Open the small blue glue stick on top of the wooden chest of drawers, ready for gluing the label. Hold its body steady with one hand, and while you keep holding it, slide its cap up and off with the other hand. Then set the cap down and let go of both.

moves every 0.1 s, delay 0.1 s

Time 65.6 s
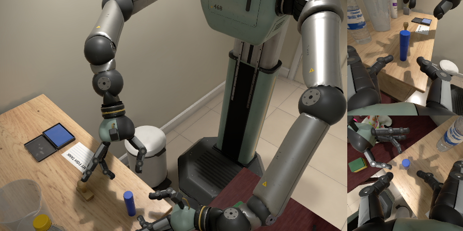C543 R469651364514582444403500476052t500464645i523600632m500534647r477600632e459588479 L484674349412530536538500593052t500536645i523398630m500466646r477398630e589606377

Ri500502498r500502498 L496499503
L494500504t500499500m500502500
L492502505t500495499i500501500m500508499r500501500
L490502506t500498500i500499499m500501500r500499499
L489502506t500497500m500503500e485512509
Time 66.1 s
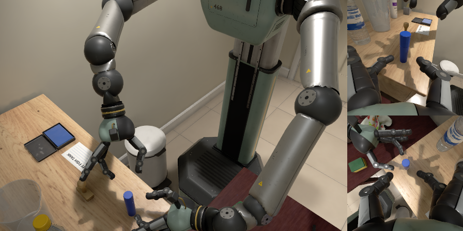C543 R469651364514582444403500476052t500464645i523603629m500534647r477603629e459588479 L482674350412530536538500593048t500534645i523399631m500469646r477399631e587608378

L489502505t500491499i500499499m500512498r500499499e484513510
L489503506t500499500i500497497m500501500r500497497e485513510
L490503506m500499500e487513510
L491502505t500500501m500498501e486512511
L493501505t500499500i500497497m500502500r500497497e488511510
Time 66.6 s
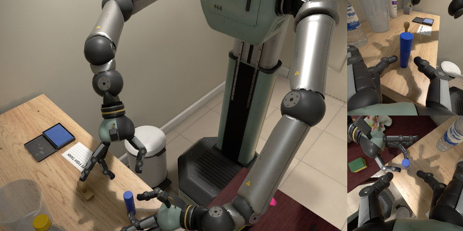C543 R469652364514582444403500476052t500464645i523603629m500534647r477603629e459588479 L475677352412530536538500593039t500530645i523401632m500473646r477401632e579613383

L494500505t500493499i500498498m500510498r500498498
L496500504t500498500i500497497m500500501r500497497
hold
hold
Lm500498500
